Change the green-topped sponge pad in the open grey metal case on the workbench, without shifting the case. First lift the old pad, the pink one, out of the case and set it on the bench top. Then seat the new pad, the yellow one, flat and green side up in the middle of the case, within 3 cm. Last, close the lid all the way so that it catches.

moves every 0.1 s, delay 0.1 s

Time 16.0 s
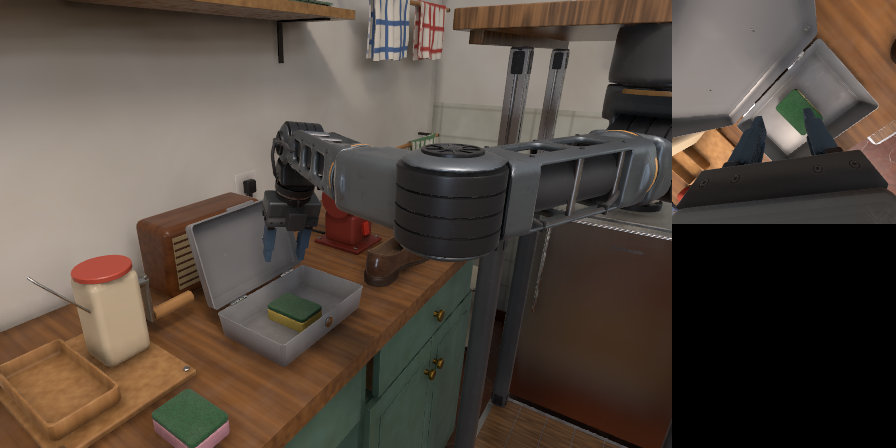C521 R476588439482597517595513529054e530531351

R494472506495517502500
R493473506495516501500
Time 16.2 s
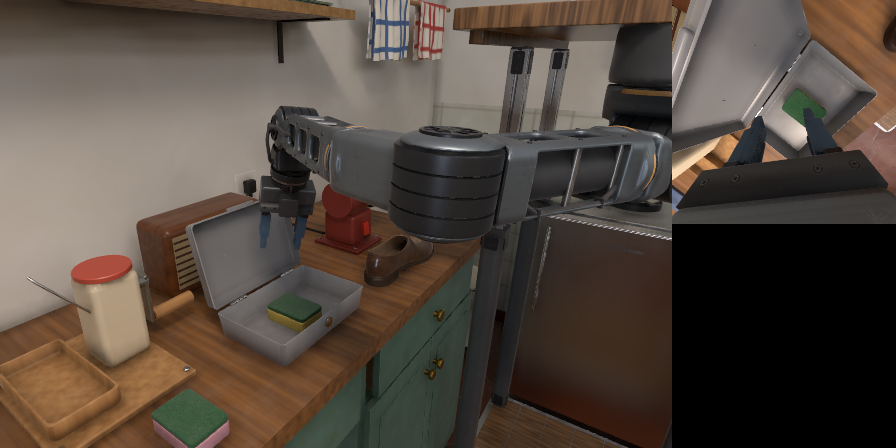C521 R475584440482597516597515519054e530529352

R493473506496516501500
R493473506496517502500
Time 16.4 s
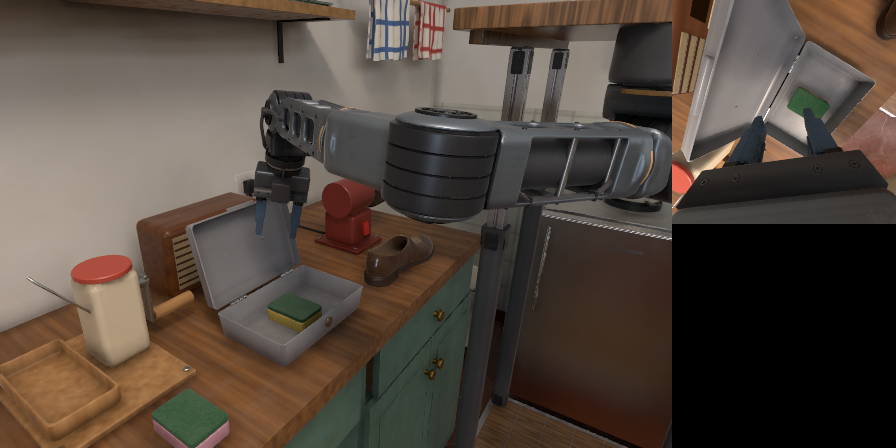C521 R473578441483598515599516506054e529525355

R491476507496517502500e494492513
R489480509496517501500
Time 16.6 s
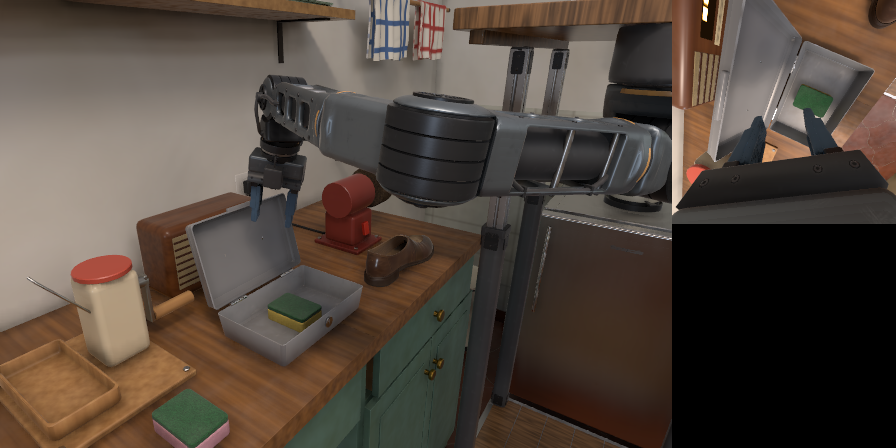C521 R470571443484598514598518489054e527521359

R487484510496517501500
R485487512496517502500
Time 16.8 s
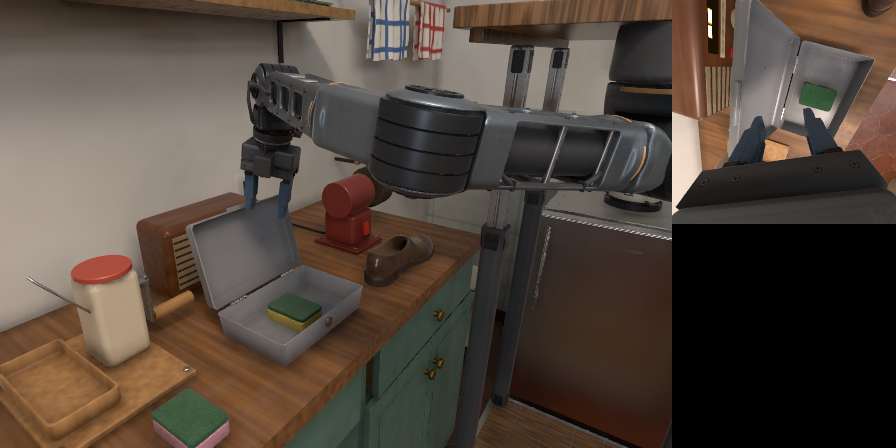C521 R468568445485598513596517479054e526521361

R482491514496517502500
R480495516496516502500
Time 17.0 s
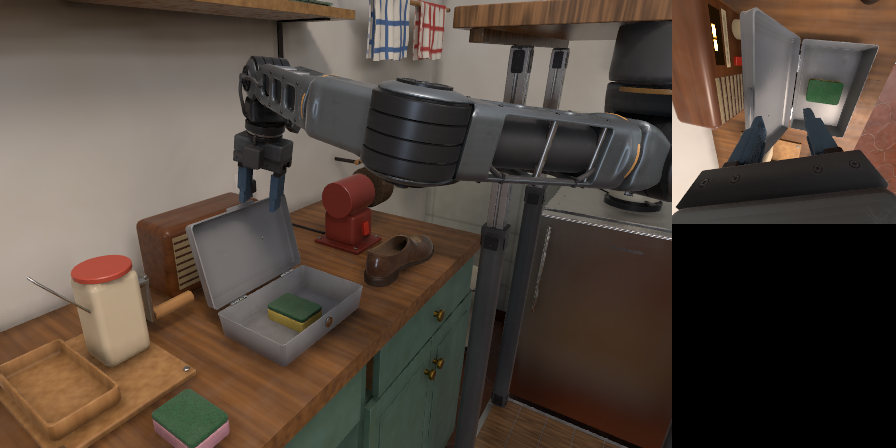C521 R464566447486598512592518466054e524519365

R479498516496516502500
R480500515496515502500
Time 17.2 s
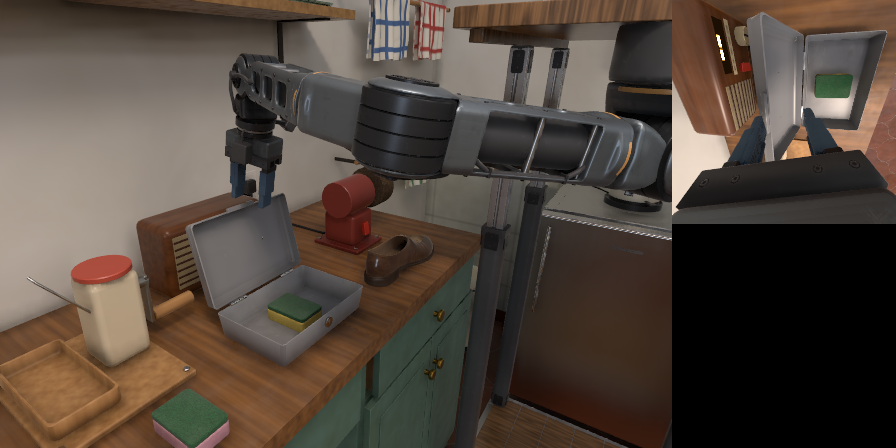C521 R459566451486598511587518454054e522518372

R487500510497509501500
R495499505499504501500
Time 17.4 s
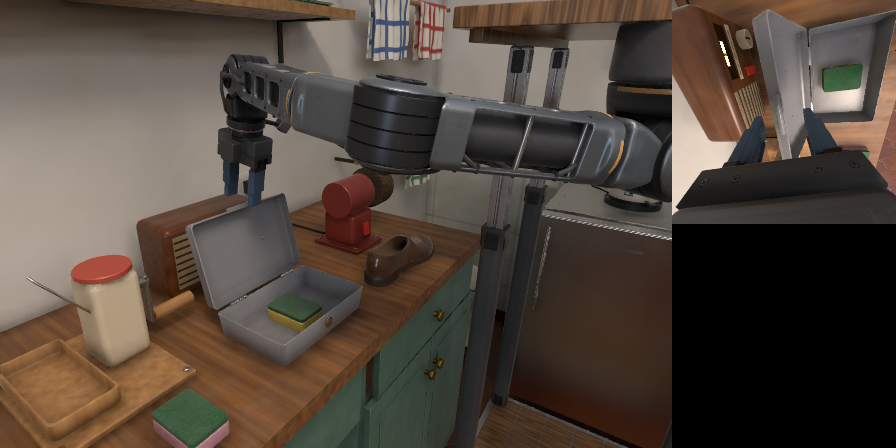C521 R455566454486599510582517445054e520519378

R499498501
hold
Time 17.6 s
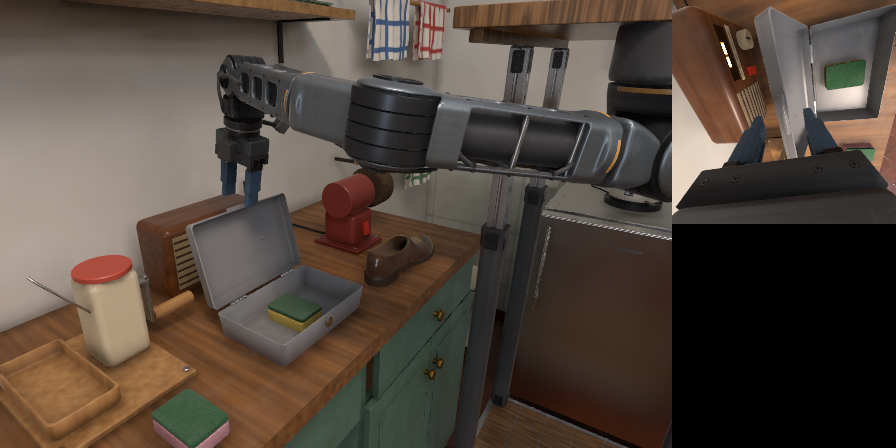C521 R454566454486599510580517443054e519519380

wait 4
R502498500
hold
hold
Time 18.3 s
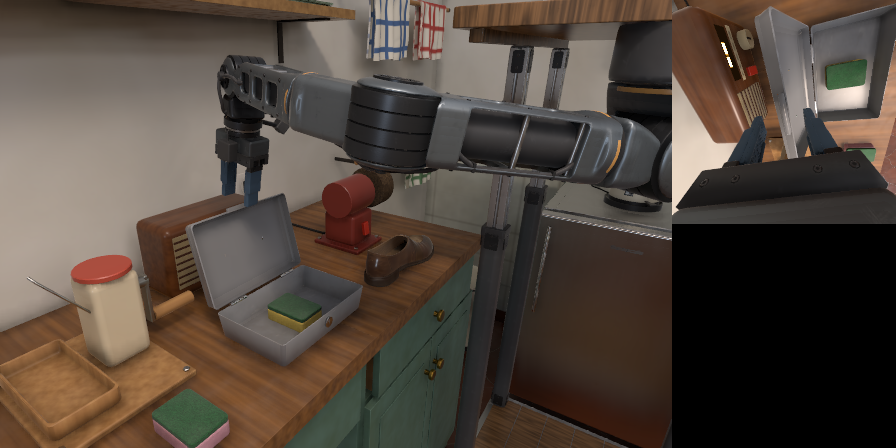C521 R454566454486598510580517443054e519519380

hold
R500509502
R499521502
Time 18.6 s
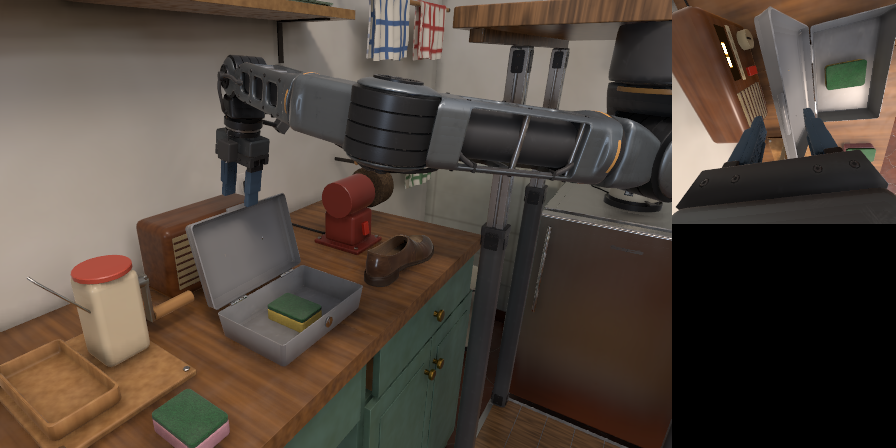C521 R454566454486598510580517443054e519519380

R505526498501500501500
R512523493502500503500
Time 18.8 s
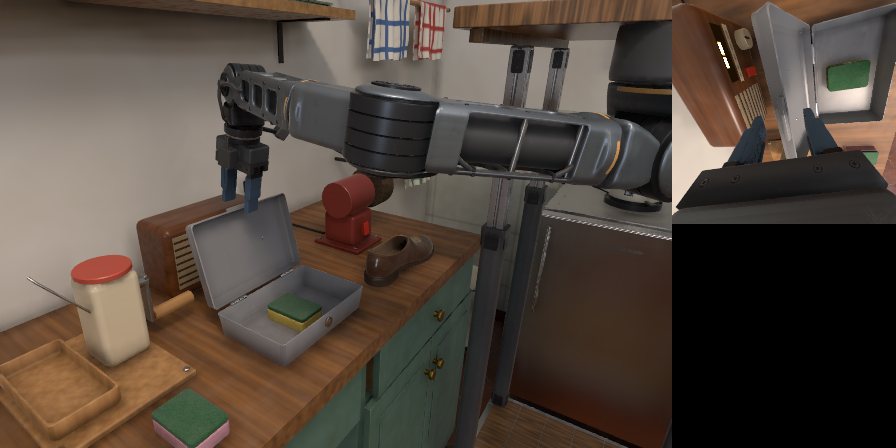C521 R454571455486598510580517443054e519521380

R521512486503500505500
R530502480504500505500
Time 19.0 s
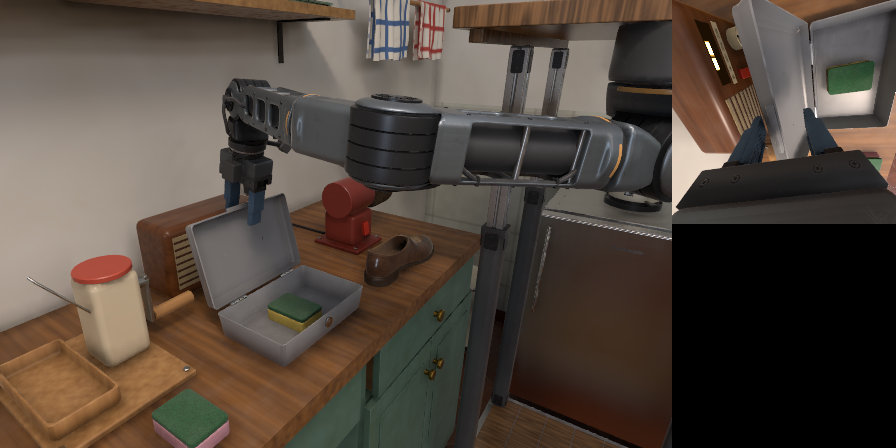C521 R455576453483598512580520444055e520524375

R535502476504500506500
R535504477505500507500
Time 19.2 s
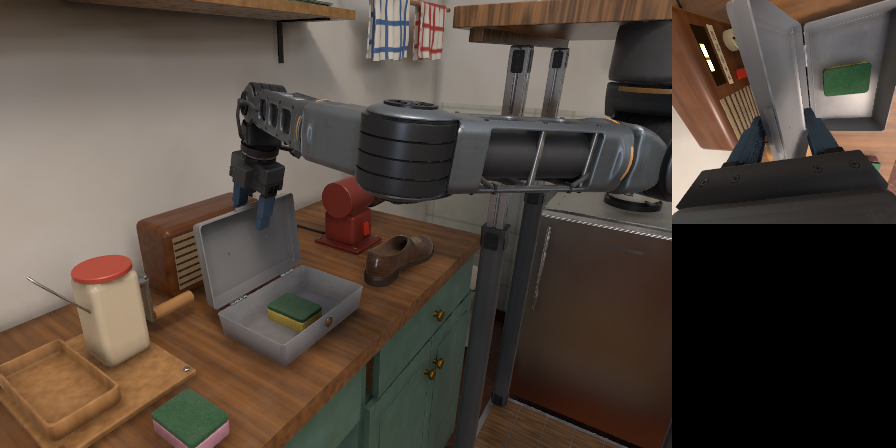C521 R461577449479597515579526445054e523525366

R534506477507501510500e528515449
R534510477509501512500e533524448
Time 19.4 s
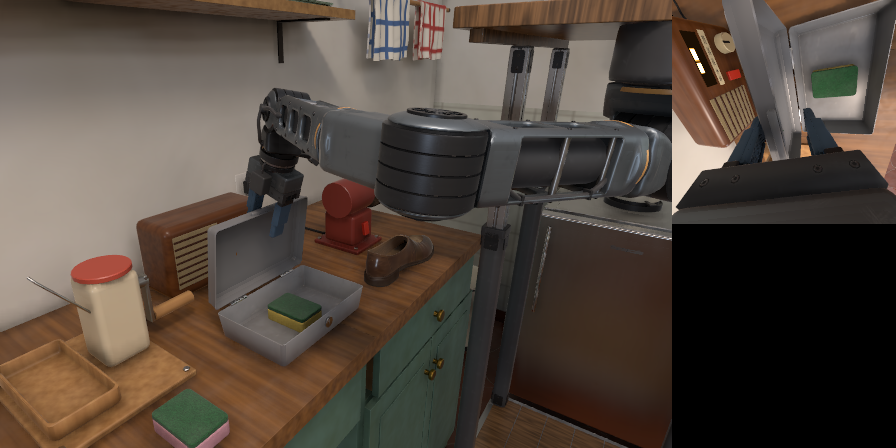C521 R469578444473594518577533446054e528526355

R533517478510500513500
R531522480510500513500
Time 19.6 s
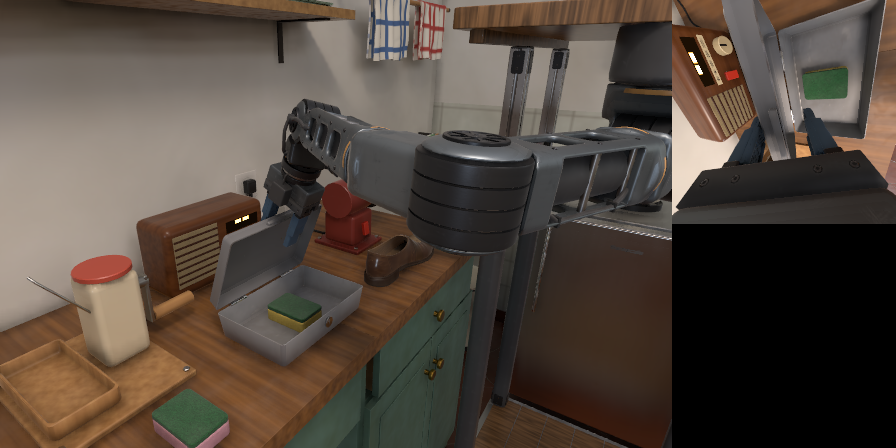C521 R476580439464590525573544448054e536531343

R527527483510500513500
R525528484510500513500
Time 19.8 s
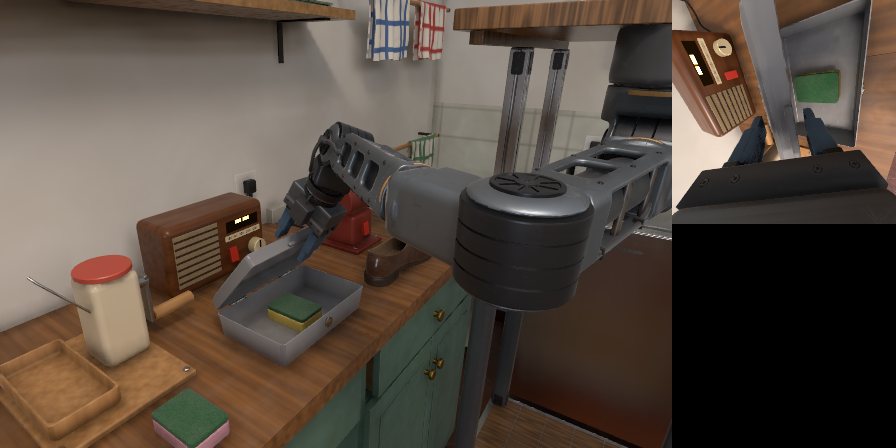C521 R483586434455584531568555452054e545539333

R522528487509500512500
R518527489507500510500
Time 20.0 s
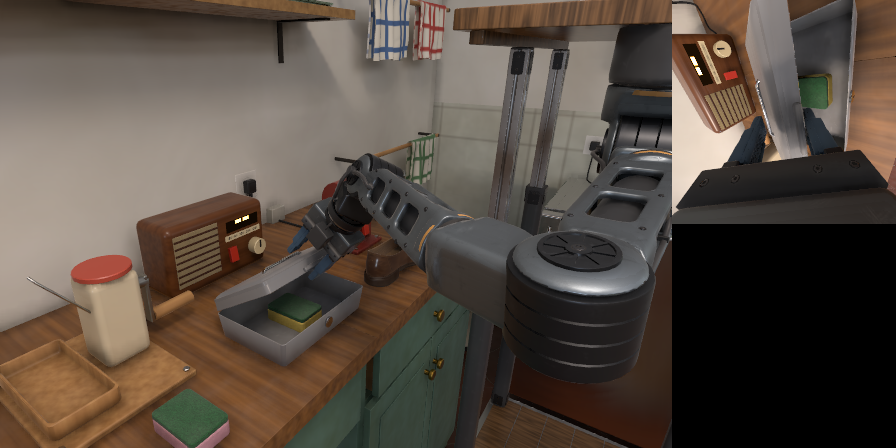C521 R488593430447576537562565456054e555550326

R515522491505500507500
R513515492503500504500
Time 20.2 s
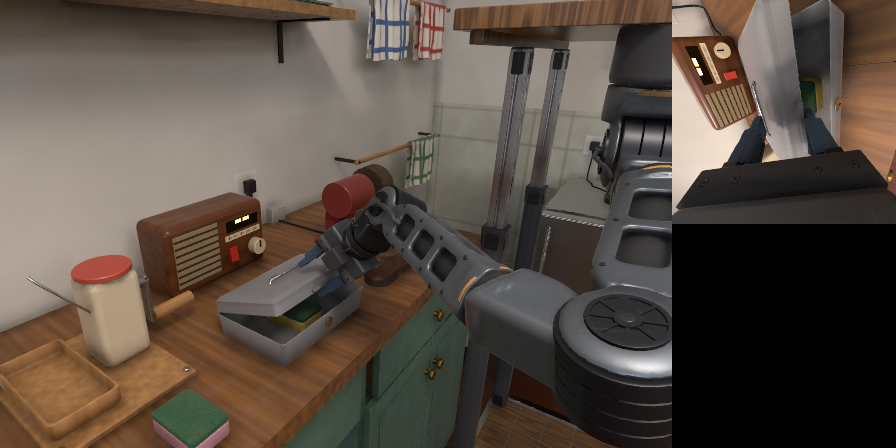C521 R492599427441569542556572460054e565561322

R512511493
R510509494
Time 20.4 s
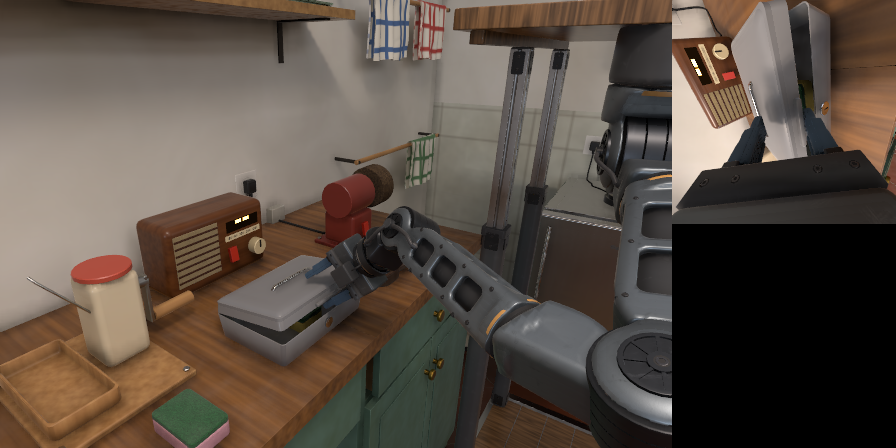C521 R495603425438566543554575462054e571567320

R508509495
R507511496
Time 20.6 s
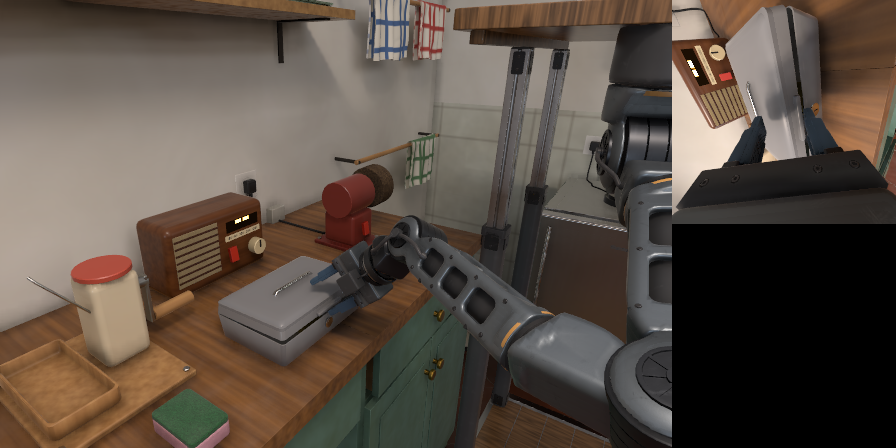C521 R497605424438566543554575462054e575569319

R504512498
R502512500
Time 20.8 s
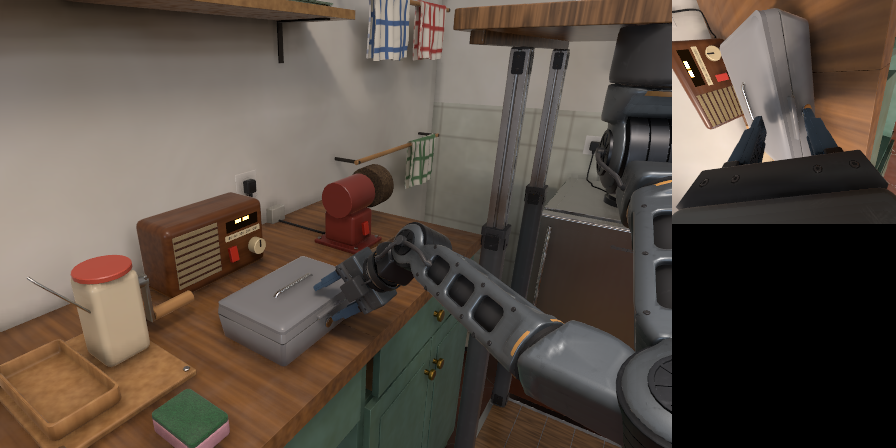C521 R499608423438566543554575462054e577570319

R500507501
R500503501
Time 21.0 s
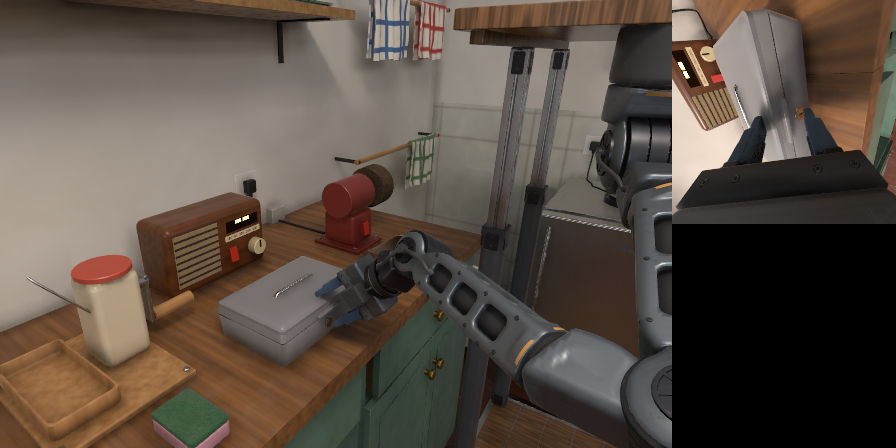C521 R499611423438566544554576462054e579572319

hold
R501502501499500499500
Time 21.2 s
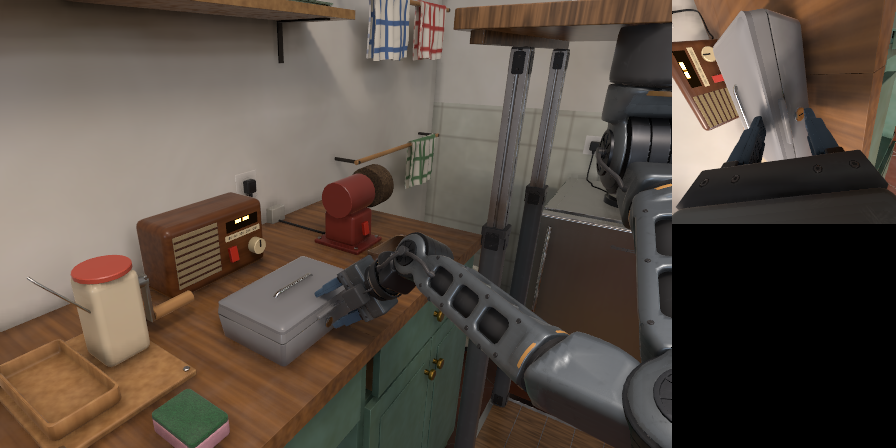C521 R499611423438565544553576463055e579573319

R501501500499500498539
R501495499496500494500
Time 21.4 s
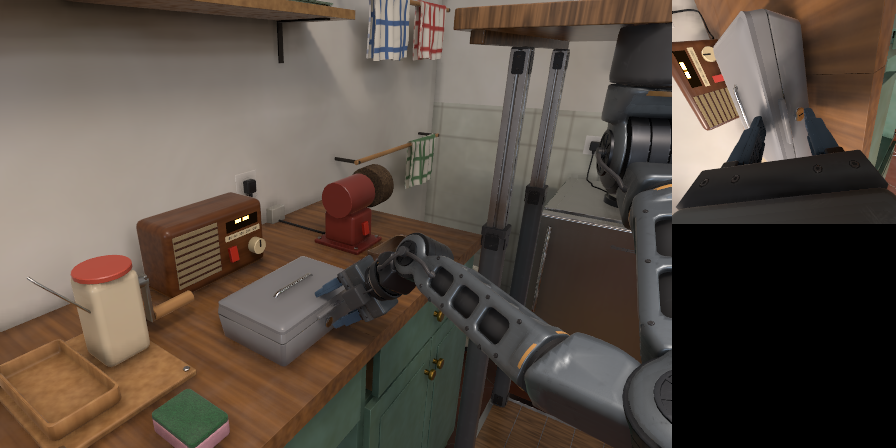C521 R499611423438565544553576463055e579573319

R501486499492500490500
R502478499490500488500
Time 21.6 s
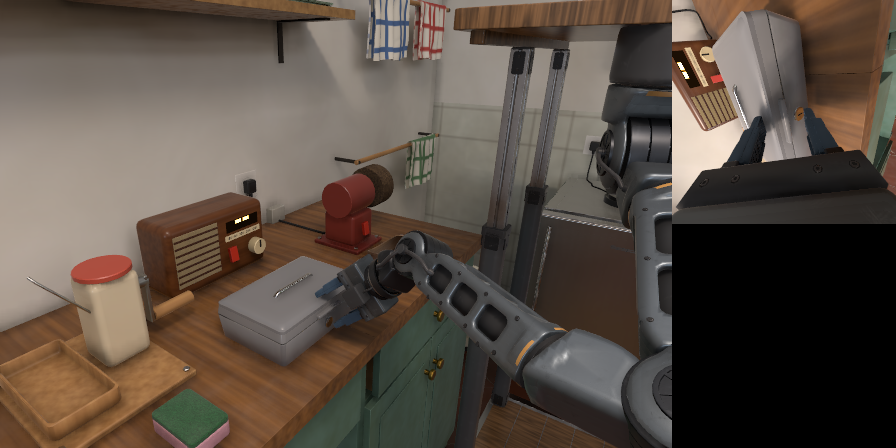C521 R499610422440568543556574461057e577570319

R503474499490500486500
R504473499490500485500
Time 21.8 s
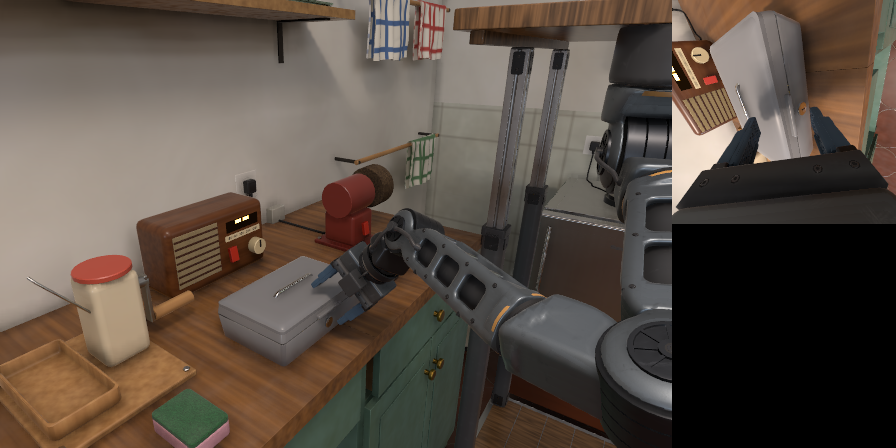C521 R500606422446576537562565456075e569560319

R504474498489500486500
R503475498490500487500
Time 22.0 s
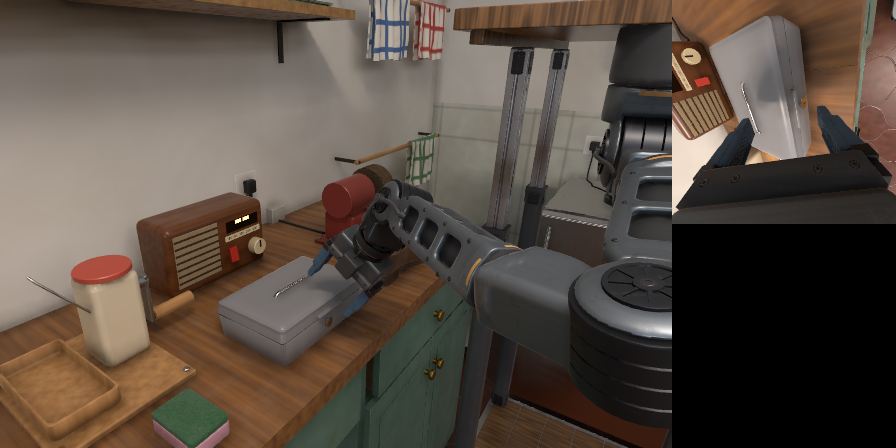C521 R500600422456584532569554452093e561548321

R502478499492500489500
R502487500496500494500
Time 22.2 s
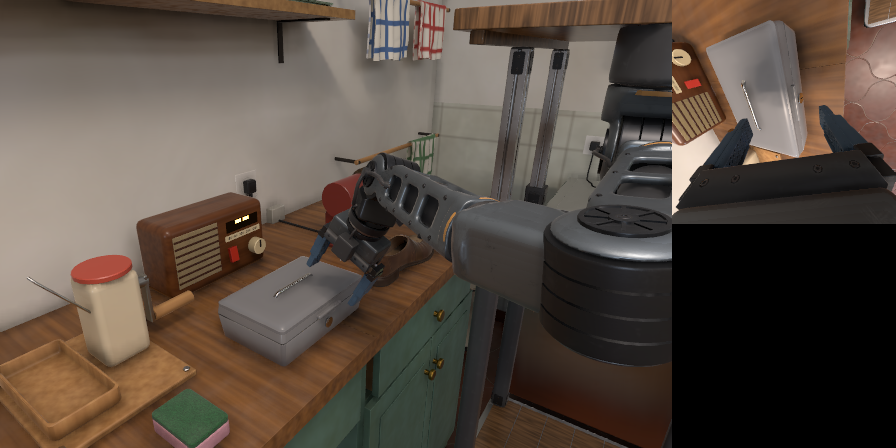C521 R501594421464590525574544448094e555538324

hold
hold
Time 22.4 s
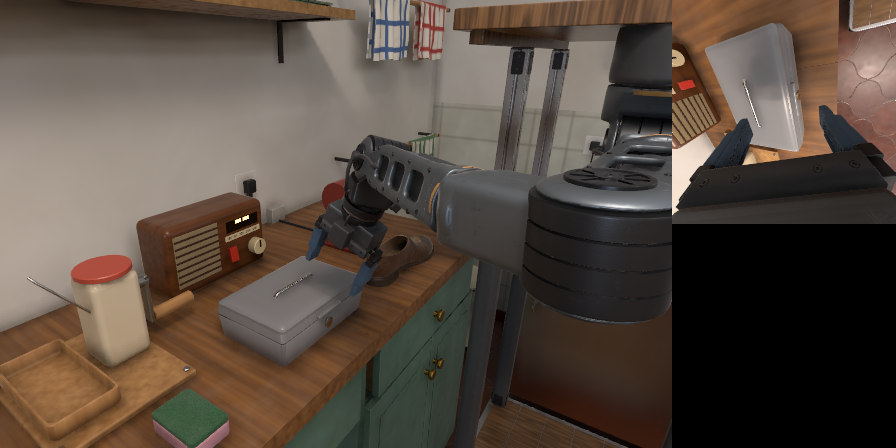C521 R501591421469593522576538447094e553533325

hold
hold
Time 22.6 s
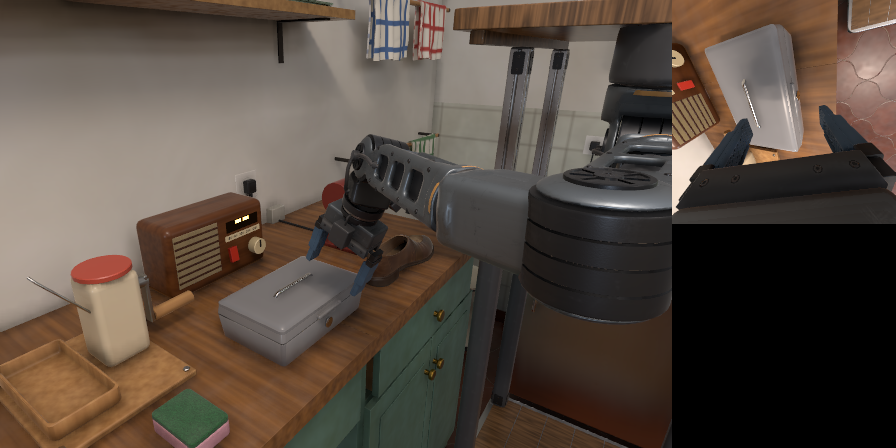C521 R501591421469593522576538447094e553533326

hold
R500499501
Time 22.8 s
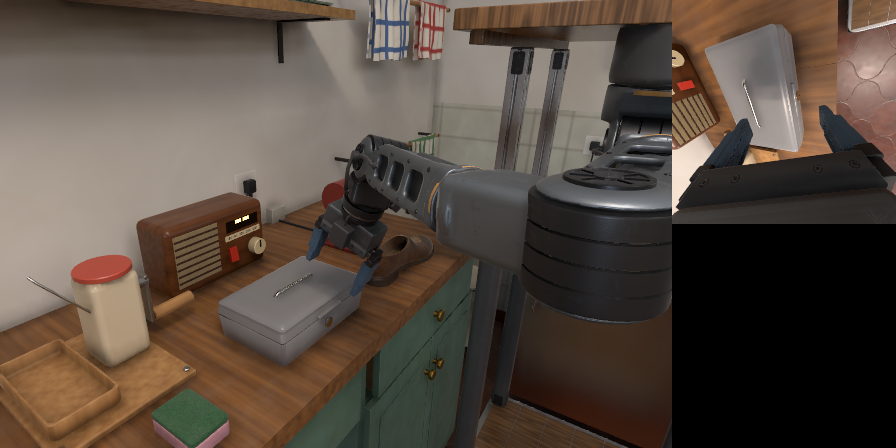C521 R501591421469593522576538447094e553533326

hold
hold
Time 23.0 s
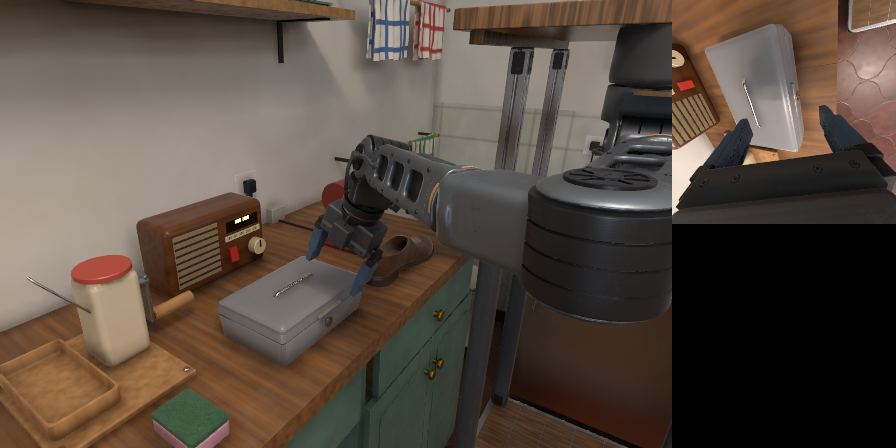C521 R501591421469593522576538447094e553533326

hold
hold
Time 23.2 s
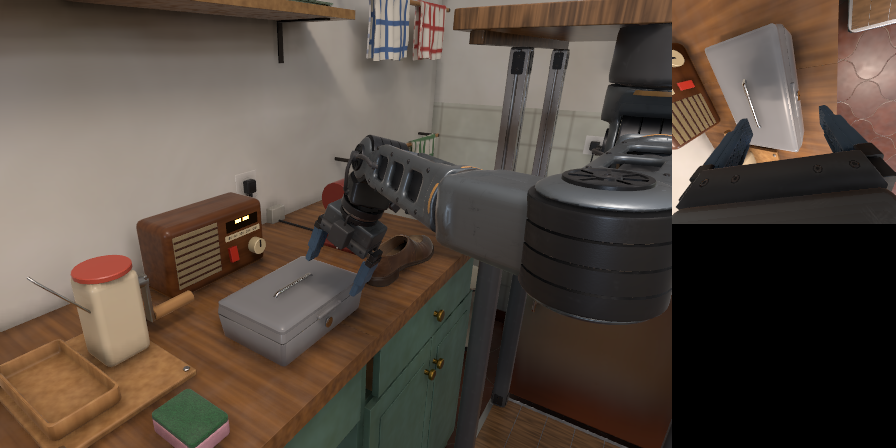C521 R501591421469593522576538447094e553533326

done
